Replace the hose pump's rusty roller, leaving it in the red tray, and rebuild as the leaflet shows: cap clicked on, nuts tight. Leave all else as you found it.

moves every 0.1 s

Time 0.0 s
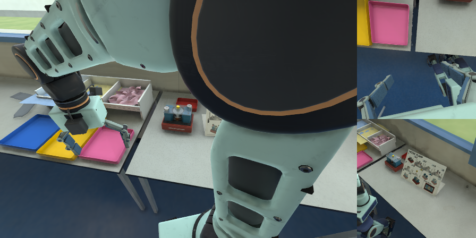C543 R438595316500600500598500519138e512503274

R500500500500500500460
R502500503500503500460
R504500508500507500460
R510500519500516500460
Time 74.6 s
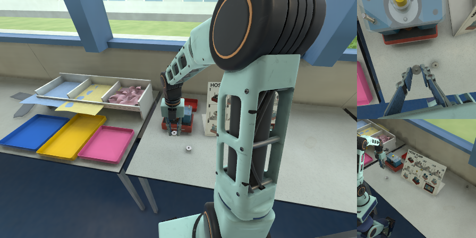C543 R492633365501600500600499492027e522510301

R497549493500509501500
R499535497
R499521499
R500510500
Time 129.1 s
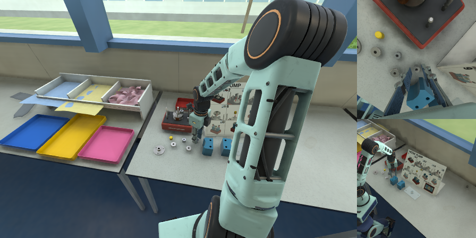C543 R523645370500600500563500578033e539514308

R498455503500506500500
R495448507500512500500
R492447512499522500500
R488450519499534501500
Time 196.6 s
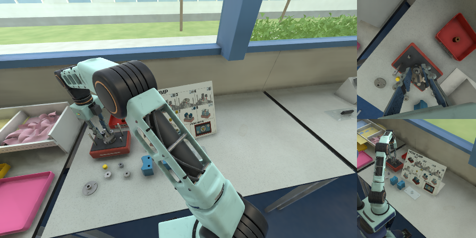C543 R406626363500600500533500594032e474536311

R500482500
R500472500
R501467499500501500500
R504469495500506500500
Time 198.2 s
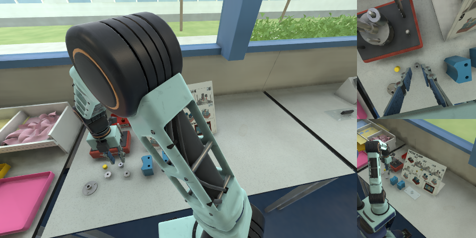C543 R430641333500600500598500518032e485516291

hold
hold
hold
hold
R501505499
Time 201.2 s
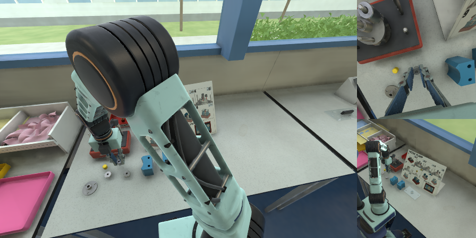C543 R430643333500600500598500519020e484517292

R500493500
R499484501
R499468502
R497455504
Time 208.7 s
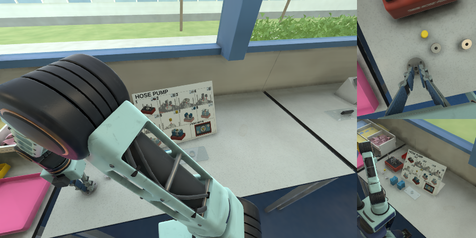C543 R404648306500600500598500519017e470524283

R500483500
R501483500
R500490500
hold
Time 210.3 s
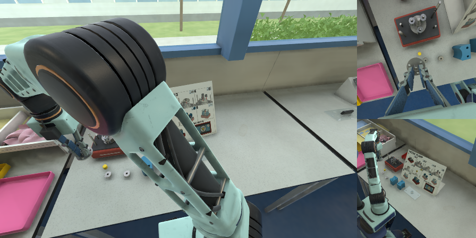C543 R407611328500600499598500519017e481517286

R508489561
R508496560
R508501556
R506505540
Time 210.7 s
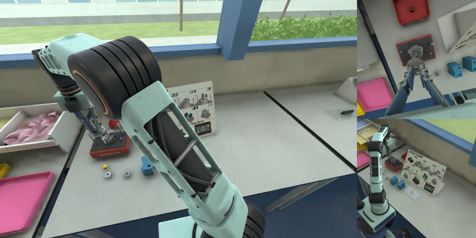C543 R410608353500600499598500519017e478524299

R503507523
R500505509
hold
hold
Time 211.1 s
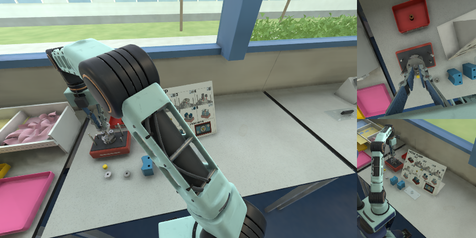C543 R411610360500600499598500519017e476527302

hold
hold
R500504500
R500509499
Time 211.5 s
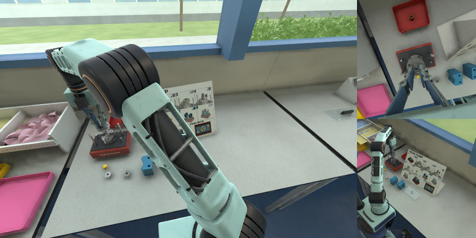C543 R411611360500600500598500519017e476527302

R500510499500499500500
R500509500
R500511501
R500515500
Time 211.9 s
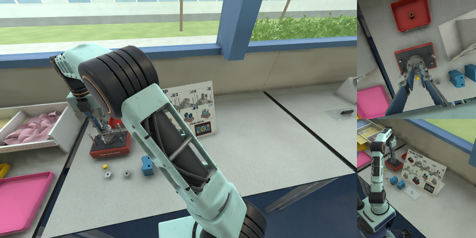C543 R411615360500600500598500519017e476528303

R500516500
R500512500
R500507500
R500504500
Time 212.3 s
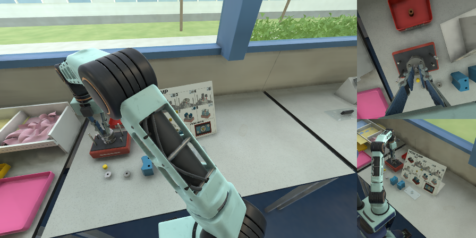C543 R411621359500600500598500519017e475529303

hold
hold
R500500500
R500500500500500500515
R500500500500500500512
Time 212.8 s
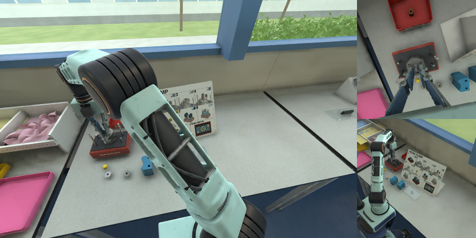C543 R411621359500600500598500519020e475529303

hold
hold
R500498501
R500492500
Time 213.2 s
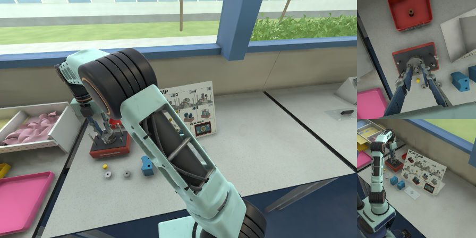C543 R411621360500600500598500519029e475529303

R500485500
R500477497
R500475492500500500503
R500480476
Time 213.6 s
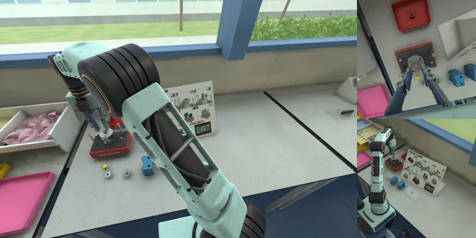C543 R411612358500600500598500519031e477526301

R499491460
R499506451
R499521452
R499538462
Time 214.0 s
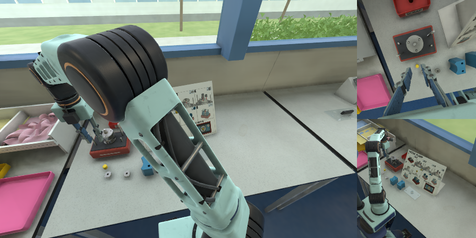C543 R411614339500600500598500519032e481519291

R499549474
R500553487
R500550493
R500538496
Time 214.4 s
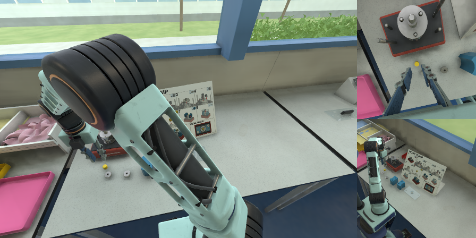C543 R411635332500600500598500519032e476522291

R500523499
R500510500
hold
hold
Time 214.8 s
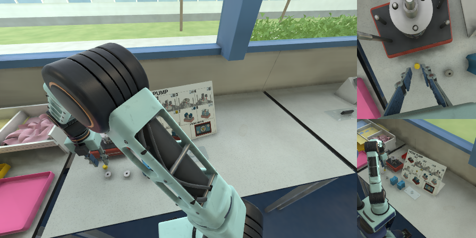C543 R411642331500600500598500519032e474524292

hold
R501508501
R501516501
R501519500500501500500
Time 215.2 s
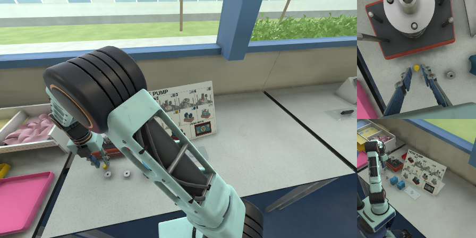C543 R411646331500600500598500519032e473525293

R500516500
R500510500
R500505500
R500502500
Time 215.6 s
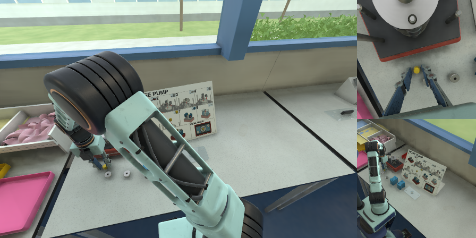C543 R411650331500600500598500519032e471527294

hold
hold
R500499500500500500476
hold
hold
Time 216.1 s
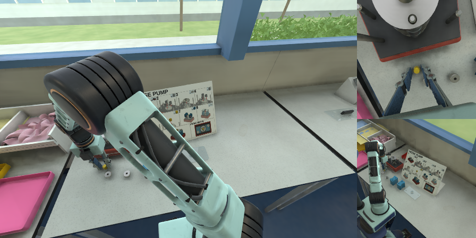C543 R411650331500600500598500519026e471527294

hold
hold
hold
hold
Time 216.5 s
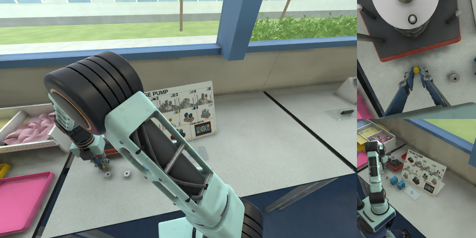C543 R411650331500600500598500519018e471527294

R500494500
R500488500
R500483500
R500484500
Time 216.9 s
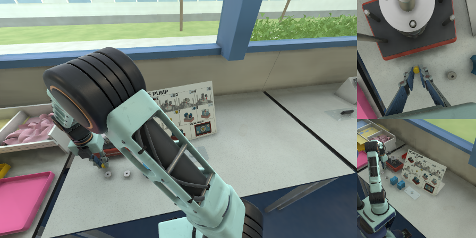C543 R411646331500600500598500519018e473525293

R500490500
hold
hold
hold
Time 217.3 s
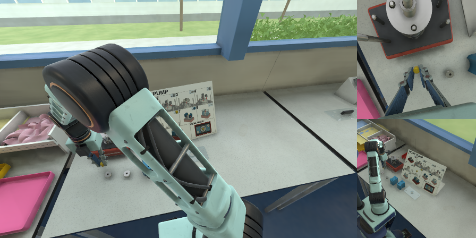C543 R411643331500600500598500519018e474524292

R500492500
R500483500
R500467502
R500455505
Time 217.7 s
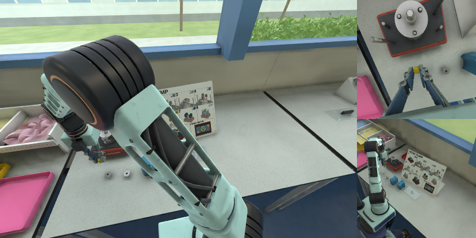C543 R411633332500600500598500519018e476522291

R501447512
R501447519
R500455531e501502507
R499466542
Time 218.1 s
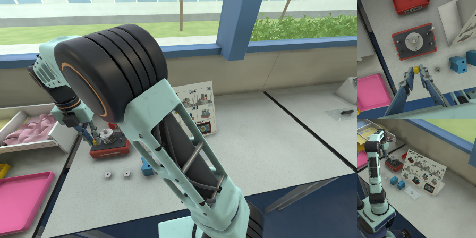C543 R411612343500600500598500519018e481519292

R499482549500499499500
R500496549
R500506537
R500508522
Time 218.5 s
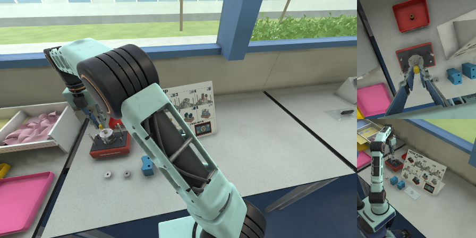C543 R411610360501600499598499519018e476527302

R499506509
hold
hold
hold
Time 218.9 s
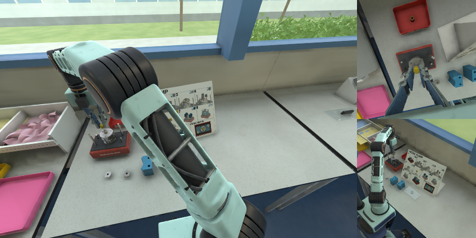C543 R411611361500600500598500519018e475528303

R501505500
R501510500
R500511501
R500509500
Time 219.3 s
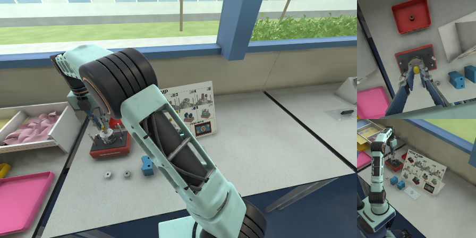C543 R411615361500600500598500519018e475529303

R500508500
R500509500
R500511501500500500500
R500507501
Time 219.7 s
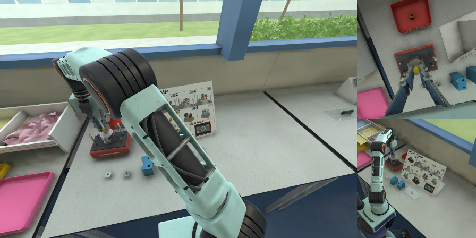C543 R411617361500600500598500519018e475529304

R500508501
R500510501
hold
hold
R500505501
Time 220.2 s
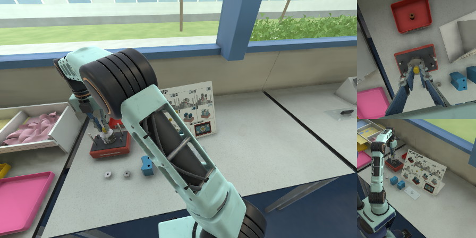C543 R410617361499600500598501520018e475529304

R500501501500500499514
R500500501
hold
hold
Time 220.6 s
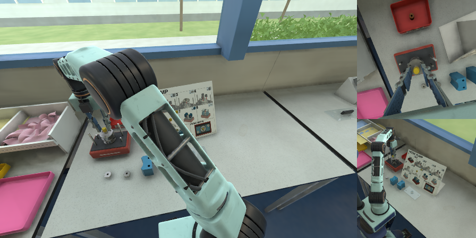C543 R411617361500600500598500520032e475529304

R500498500
R500492500
R501485499500499500540
R507483496500494500540
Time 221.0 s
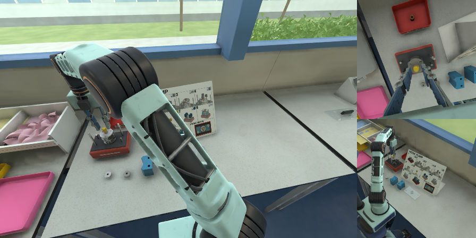C543 R411613361500600500598500521036e476528303

R516485491500486500540
R531489482500474500540
R542494475499464500531
R549498471499459500500
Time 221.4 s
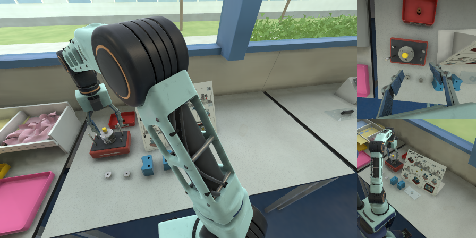C543 R425609353499600500580500560084e487518297

R551502470500456499500
R551506469500456499500
R551510469499456499500
R549516471499458499500
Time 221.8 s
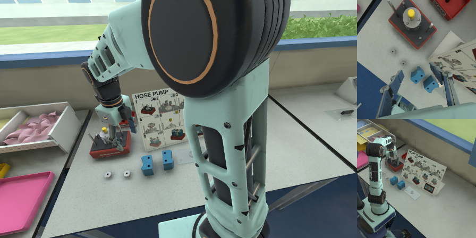C543 R448612340499600501527500596084e506507286

R545523473499461499500
R537532477499467499500
R527537484500476499500
R516532491500486499500
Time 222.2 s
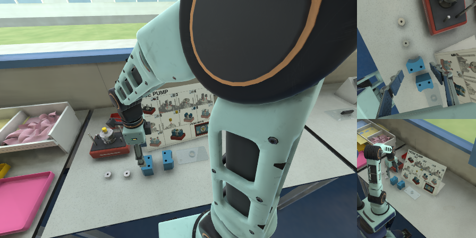C543 R462626331499600501483499599084e513504280

R506522497
R501511500499499499500
hold
hold
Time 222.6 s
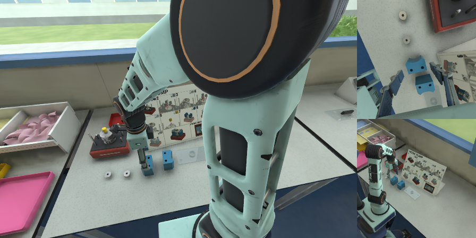C543 R463630330500600500481500598084e512505282

hold
R500505500
R501512500
R501521500
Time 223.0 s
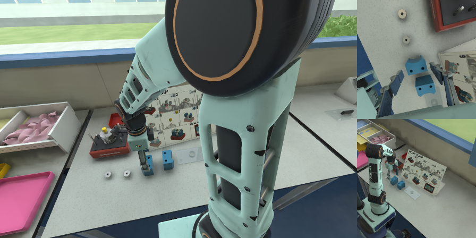C543 R463634330500600500481501598084e511505284

R500525500
R500520500
R500512500
R500506500
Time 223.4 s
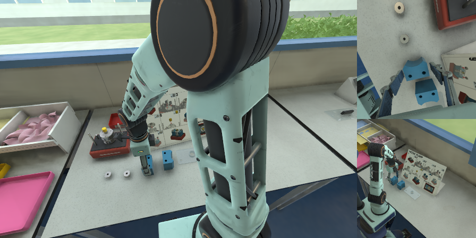C543 R463641330500600499481501598084e507507288

R500503500
R500501500
hold
R500500500501500500471
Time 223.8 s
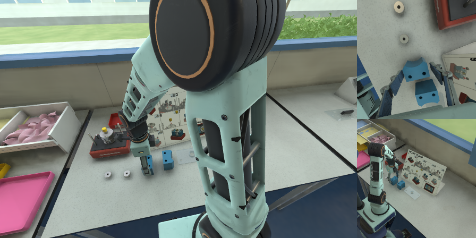C543 R463642330500600500481500598084e507507289

hold
hold
hold
hold
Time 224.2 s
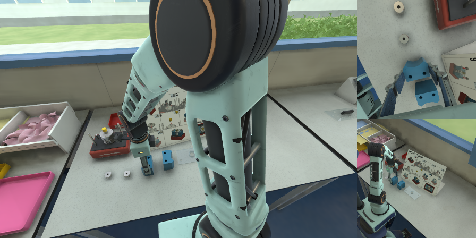C543 R463642330500600501481500598067e507507288

hold
R500499500
R500494500
R500487500
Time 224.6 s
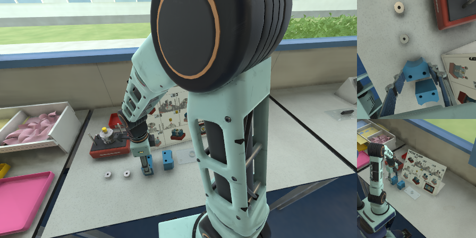C543 R464640330500600500481500598067e507507288

R500483500
R500483500
R500489500
hold
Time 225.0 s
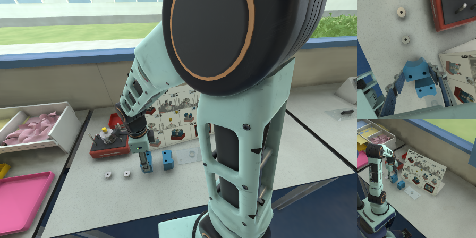C543 R463635330500600501481500598067e510505284

hold
hold
hold
R500491500
R499480501
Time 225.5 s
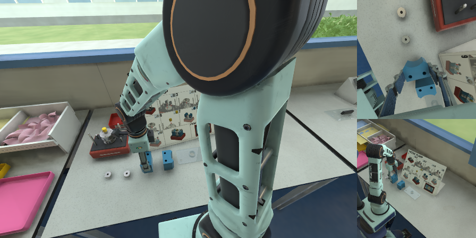C543 R464634330500600500481500598067e511505284

R496464504
R491452508
R483448514499501500500
R475451521
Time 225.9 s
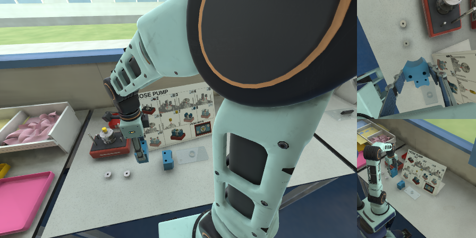C543 R459615334500600500481500598067e514503279

R467460529
R460468534
R455480537
R454489539e464521533
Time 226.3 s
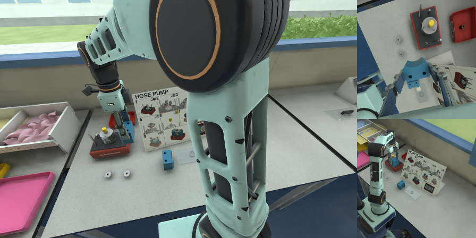C543 R443601348501600499482501598067e505508290

R455496539
R459500535
R469504527
R482507516
